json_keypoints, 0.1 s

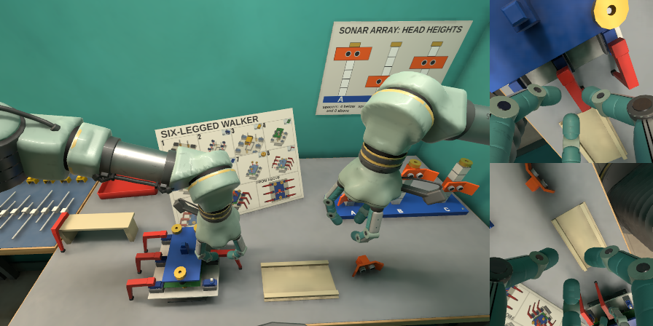R 348 -289 225, 0 0 -100, -34 94 0, 31, tips 0 -23 147, 20 11 147, -20 12 147. L 420 -43 110, 7 -3 -100, 99 -15 7, 24, tips 0 20 147, 17 -10 147, -17 -10 146. Base. Head -13 38. Camera 110 -22 603, 76 -18 -62, -23 -97 0
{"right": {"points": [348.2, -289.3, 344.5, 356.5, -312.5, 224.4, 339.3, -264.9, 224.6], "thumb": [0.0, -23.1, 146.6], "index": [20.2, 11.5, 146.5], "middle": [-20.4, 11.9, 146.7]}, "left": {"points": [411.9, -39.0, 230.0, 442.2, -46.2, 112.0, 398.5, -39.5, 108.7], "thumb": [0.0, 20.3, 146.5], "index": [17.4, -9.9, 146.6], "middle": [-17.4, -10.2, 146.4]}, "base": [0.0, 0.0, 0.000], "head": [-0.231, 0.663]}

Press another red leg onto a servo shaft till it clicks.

{"right": {"points": [348.0, -289.1, 344.6, 356.4, -312.4, 224.5, 339.2, -264.9, 224.7], "thumb": [0.0, -22.7, 146.2], "index": [20.4, 11.5, 146.5], "middle": [-20.2, 12.0, 146.7]}, "left": {"points": [419.6, -32.7, 228.9, 442.9, -35.1, 109.9, 407.4, -35.9, 108.3], "thumb": [0.0, 15.3, 146.5], "index": [13.8, -8.1, 146.5], "middle": [-13.8, -8.4, 146.4]}, "base": [0.0, 0.1, 0.000], "head": [-0.233, 0.663]}
